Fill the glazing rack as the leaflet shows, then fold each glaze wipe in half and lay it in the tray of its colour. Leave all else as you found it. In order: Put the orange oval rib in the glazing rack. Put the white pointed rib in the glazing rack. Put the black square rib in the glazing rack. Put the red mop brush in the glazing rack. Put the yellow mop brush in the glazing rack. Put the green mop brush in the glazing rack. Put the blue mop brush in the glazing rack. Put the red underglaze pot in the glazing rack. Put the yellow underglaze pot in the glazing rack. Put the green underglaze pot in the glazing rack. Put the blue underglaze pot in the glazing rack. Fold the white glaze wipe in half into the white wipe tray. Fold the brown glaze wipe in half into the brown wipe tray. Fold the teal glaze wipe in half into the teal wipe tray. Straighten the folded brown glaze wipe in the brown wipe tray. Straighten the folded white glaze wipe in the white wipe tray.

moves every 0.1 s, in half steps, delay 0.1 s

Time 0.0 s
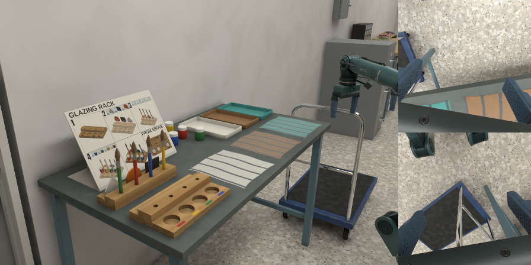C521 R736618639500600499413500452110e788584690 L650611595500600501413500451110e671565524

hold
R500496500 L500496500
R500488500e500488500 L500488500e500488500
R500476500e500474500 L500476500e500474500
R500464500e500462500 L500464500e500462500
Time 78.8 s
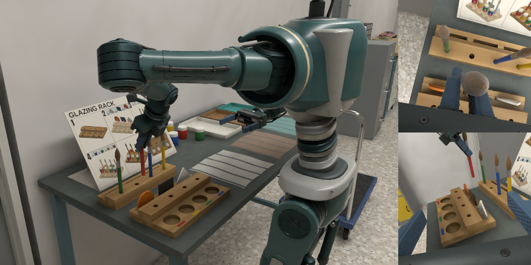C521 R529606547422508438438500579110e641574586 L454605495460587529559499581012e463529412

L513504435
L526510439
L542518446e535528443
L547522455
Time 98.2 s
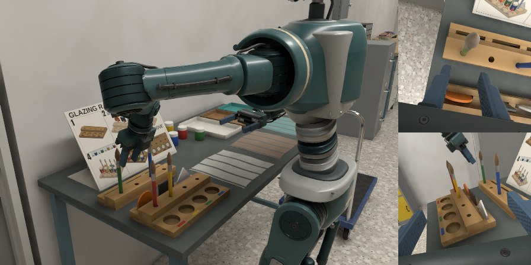C521 R529606547422508438438500579110e641574587 L443618492464589526559500580037e464541409

L488536510
L493518505503500504500
L498506502502500502503
hold
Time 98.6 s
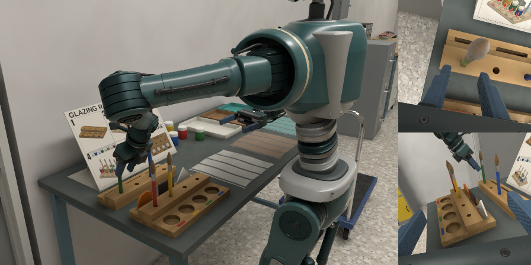C521 R529606547422508438438500579110e641574587 L440625494460587529560501580037e463543410

hold
L500500500500500500496
hold
hold
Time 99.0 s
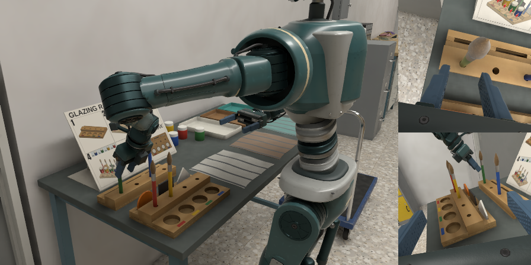C521 R529606547422508438438500579110e641574587 L440625494460587530560500580038e464543410

hold
L496502503
L493506505500498500497
L488510510500498500507
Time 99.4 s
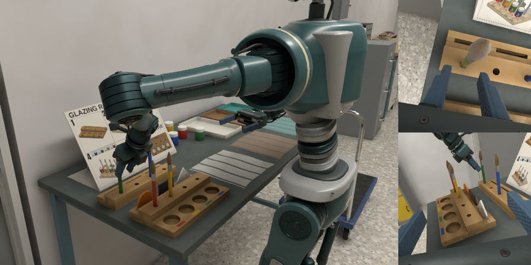C521 R529606547422508438438500579110e641574587 L439625494460587529559500581033e463543411

L484512515
L480512516
L482512513500500500497
L486510511500500500507
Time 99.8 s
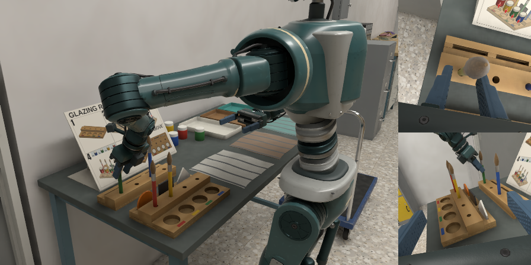C521 R529606547422508438438500579110e641574587 L436628497460587529559500581030e462545415

L491506508
L495504505
hold
L500500500
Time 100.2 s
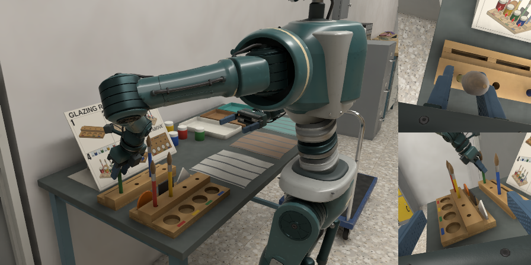C521 R529606547422508438438500579110e641574587 L434629498460587529559500581030e462545416

hold
hold
hold
L500500500500500500470
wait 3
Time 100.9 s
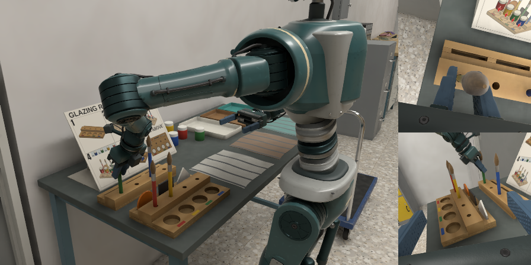C521 R529606547422508438438500579110e641574587 L434629498460587529559500581017e462545416

hold
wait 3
L500488500
L500474498
L500452498
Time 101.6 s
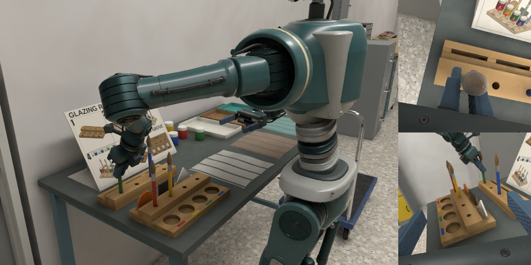C521 R529606547422508438438500579110e641574587 L434627498460587529559500581012e462544416

L500438500e502466487
L506430499
L513430494
L529438489
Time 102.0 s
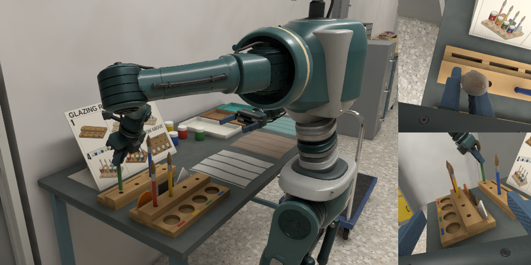C521 R529606547422508438438500579110e641574586 L435616498460587529559500581012e462539413

L540446487
L555466491
L566484497
L569496511
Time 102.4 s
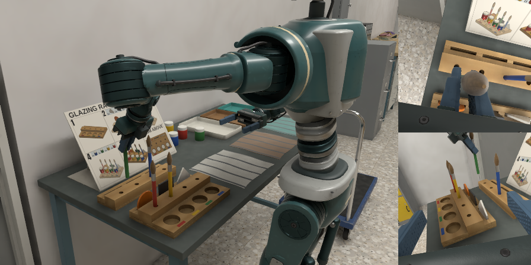C521 R529606547422508438438500579110e641574586 L445605495460587529559500581012e464536407

L568498527
L562500540
L561500546
L563502548
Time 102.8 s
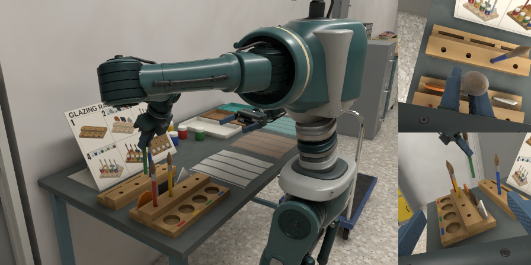C521 R529606547422508438438500579110e641574586 L458604501460587529559500581012e461537417

L564502544e485504576
L566506531e487502567
L569510513e495512554
L569516490e498522535
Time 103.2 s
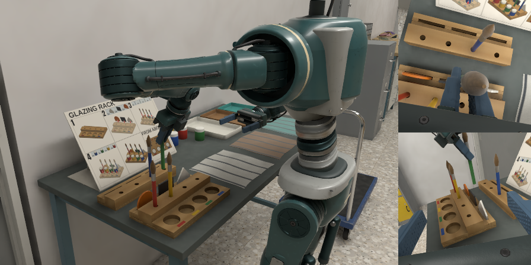C521 R529607547422508438438500579110e641574586 L472606509460587529559500581012e458539431

L563520477
L546540474
L529546481
L516548487
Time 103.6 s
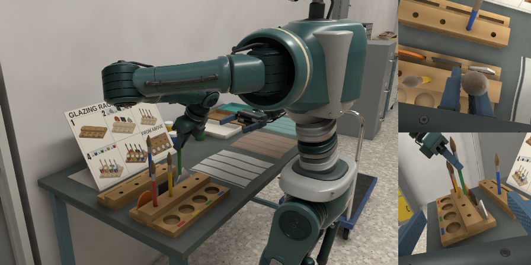C521 R529606547422508438438500579110e641574587 L484611505460587529559500581012e458545434

L509536494
L504518497
hold
hold
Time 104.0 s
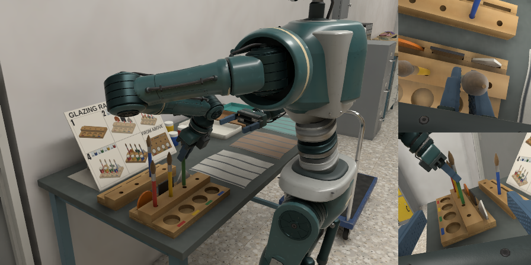C521 R529606547422508438438500579110e641574587 L485617504460587529559500581012e459548435

hold
L502502500
L504504499
L504506499
L502510500
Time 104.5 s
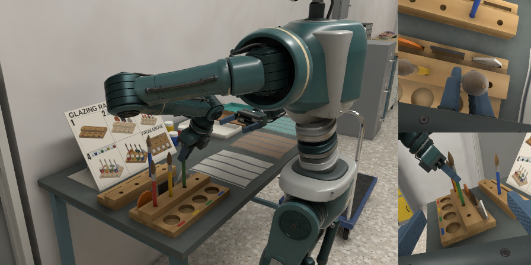C521 R529606547422508438438500579110e641574587 L486618504460587529559500581012e459548435

L500512500
L500512500
L502512500
L502512500
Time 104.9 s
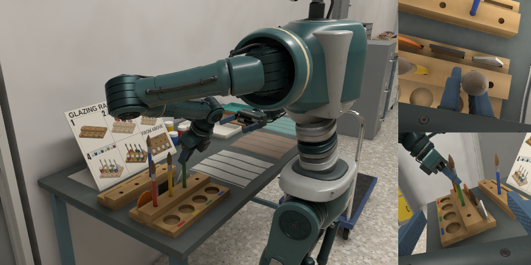C521 R529606547422508438438500579110e641574587 L486620504460587529559500581012e459549435

L500510500
L500510500
L500512500
L500512500
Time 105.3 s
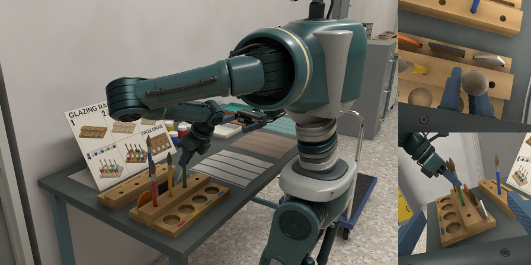C521 R529606547422508438438500579110e641574587 L486623504460587529559500581012e459551435

L500512500
L502512500
L502512500
L500512500
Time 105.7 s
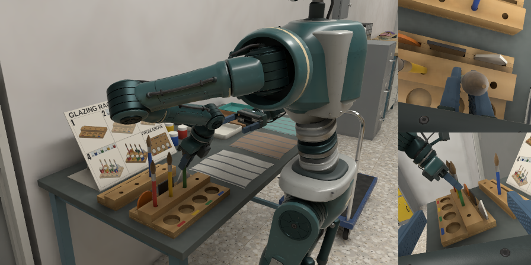C521 R529606547422508438438500579110e641574587 L486625504460587529559500581012e460552436

L500512498
L500512498
L500510500
L500510500
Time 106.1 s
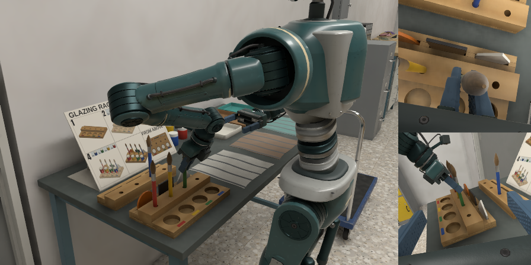C521 R529606547422508438438500579110e641574587 L486627503460587529559500581012e460554436

L500508500
L500506500
L500500500
hold
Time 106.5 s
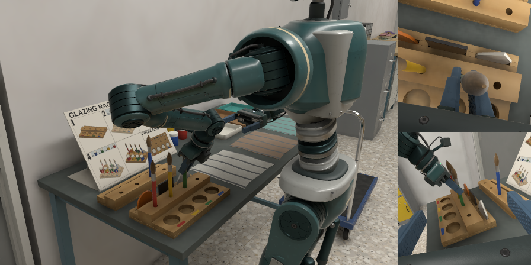C521 R529606547422508438438500579110e641574587 L486629503460587529559500581012e460555436

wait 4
L500500500500500500532
hold
hold
hold
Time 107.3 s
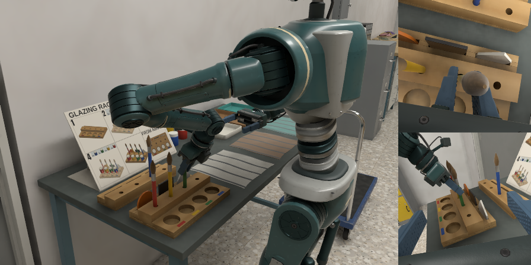C521 R529606547422508438438500579110e641574587 L486629503460587529559500581028e460555436

hold
hold
hold
hold
L506488497497500496500
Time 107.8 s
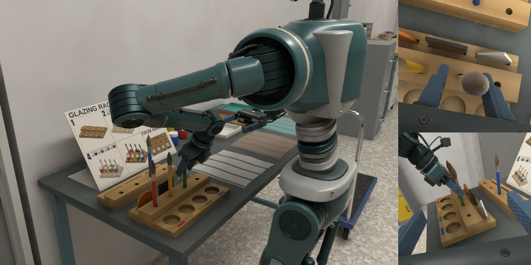C521 R529606547422508438438500579110e641574587 L486629503460587529559500581044e460555436

L511474492495500493500
L516456487490500488500
L518444485487500484500
L514430489487500482500
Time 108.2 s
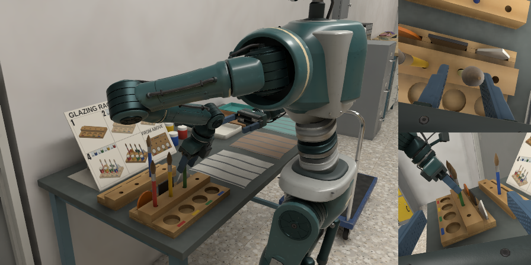C521 R529606547422508438438500579110e641574587 L488624502464590526559500581044e459551435

L508424497487500482500
L498422502487500484500
L489422506489500486500
L478432514492500489500
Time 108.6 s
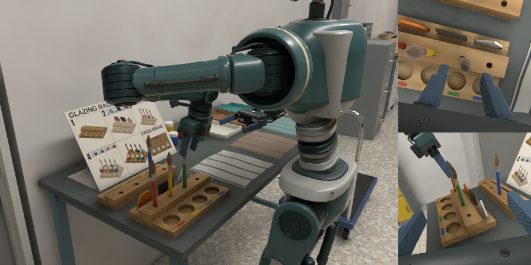C521 R529606547422508438438500579110e641574587 L490608501476595517559500581044e458540433

L466444524495500493500
L451468537500500500500
L441490545505500507500
L437512547508500511500e498500514
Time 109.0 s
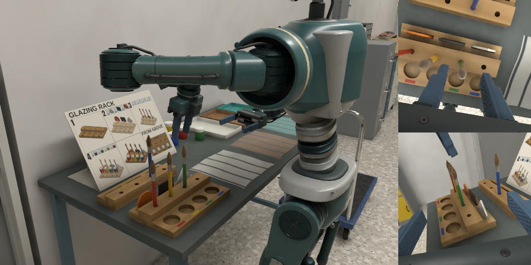C521 R529606547422508438438500579110e641574587 L481597507480597515559500581044e458533433

L438526543508500513497
L447546535508500513507
L460564527510500512500
L469574522511500514500
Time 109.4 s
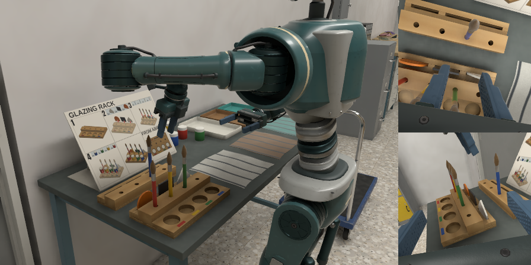C521 R529606547422508438438500579110e641574587 L470604515472594520559501581041e458537436

L471574521511500514496
L473570521510500512500
L473566521510500510500
L478552516508500509500
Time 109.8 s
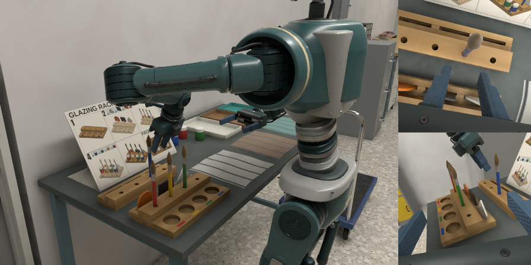C521 R529606547422508438438500579110e641574587 L464617519464590525559501581037e458544438

L486536511505500507500
L493518505
hold
hold
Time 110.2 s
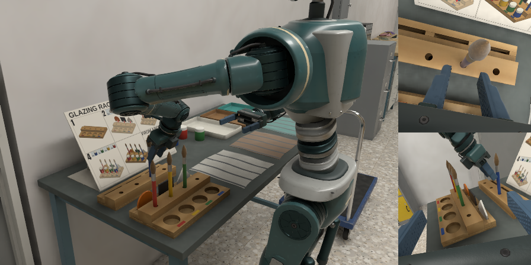C521 R529606547422508438438500579110e641574587 L461625522460587529559500581037e459549440

hold
L498502502500500500503
L495504505500500500496
L490508510
L486510513500502500492
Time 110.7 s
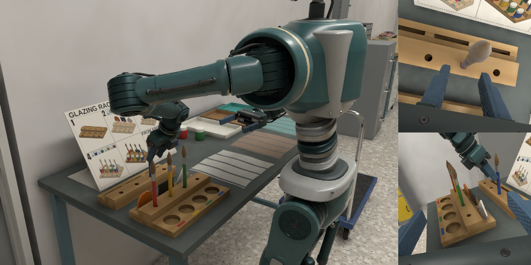C521 R529606547422508438438500579110e641574587 L460626522460587529559500581035e459550441

L484512515
L484512513
L488510510
L491508508
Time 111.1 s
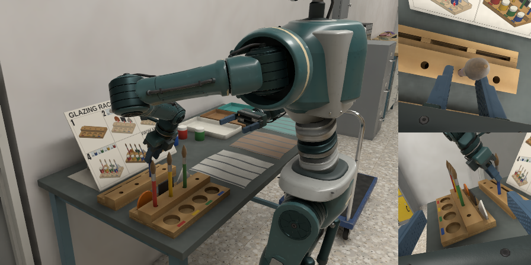C521 R529606547422508438438500579110e641574587 L457628525460587529560500580031e459550443

hold
L498502500500500500503
L500500500
hold
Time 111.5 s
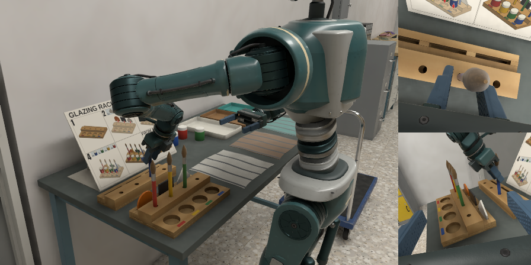C521 R529606547422508438438500579110e641574587 L456629526460587529559500580034e459551443

L500500500500500500496
hold
hold
hold
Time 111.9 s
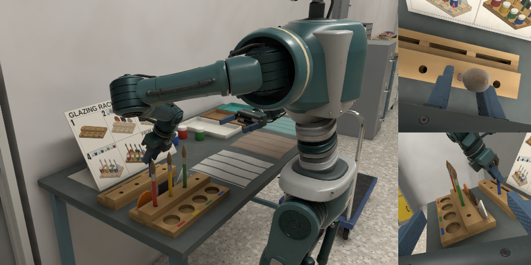C521 R529606547422508438438500579110e641574587 L456629526460587529559500580030e459551443

L500500500500500500470
hold
hold
hold
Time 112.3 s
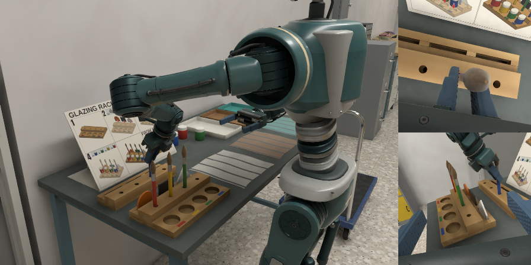C521 R529606547422508438438500579110e641574587 L456629526460587529559500580013e459551443

hold
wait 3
L500488502
L500474502
L500454500
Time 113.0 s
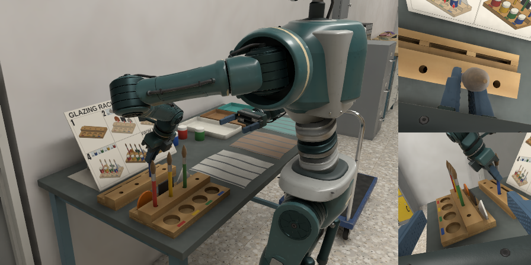C521 R529606547422508438438500579110e641574587 L456627526460587529559500580011e459550443

L500442498
L503434495e494460487
L509434492e496462487
L518434489e498466486
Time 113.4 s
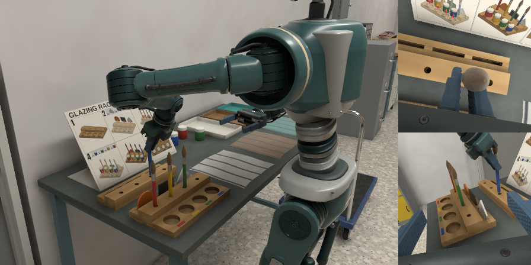C521 R529606547422508438438500579110e641574587 L456615525460587529560500580011e458543440

L530442485e498470486
L546464482e499482494
L560484482
L568492492
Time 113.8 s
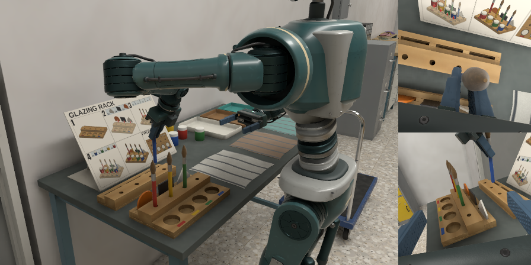C521 R529606547422508438438500579110e641574586 L462606523460587529560500580011e458539438

L570496504
L569498514
L568502517
L568504507
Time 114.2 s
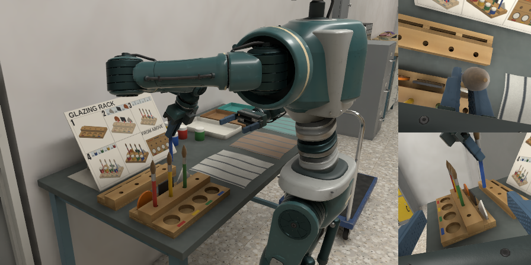C521 R529606547422508438438500579110e641574586 L478604523460587529559500580011e459540448

L567508491
L563516475
L555524468
L540538475
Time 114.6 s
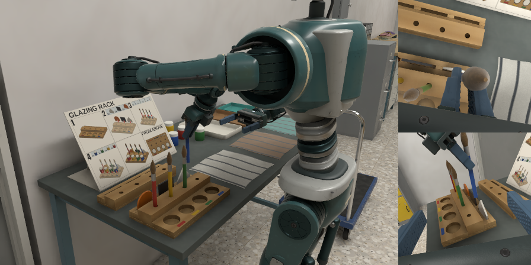C521 R529606547422508438438500579110e641574586 L492607520460587529559500580011e460545454

L524550484
L513546492
L507532495
L504516497
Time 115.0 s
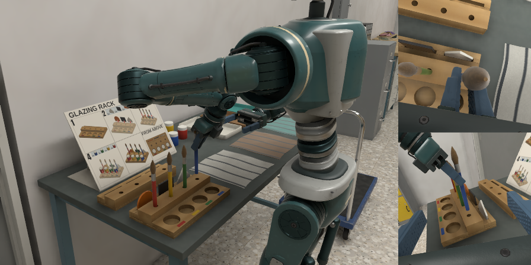C521 R529606547422508438438500579110e641574586 L497615517460587529559500580011e461551456

L502506500
hold
hold
hold
